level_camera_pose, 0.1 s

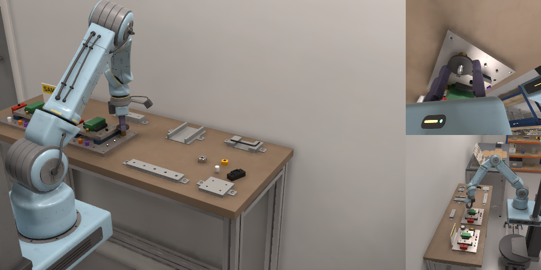R -277 686 1489, 0 100 0, 26 0 -97, 45. Base. Camera 743, 0 43 90, 100 0 0
R431672622500600500526500403045 B500500500

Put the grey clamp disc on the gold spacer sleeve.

R431672622500600500526500403059
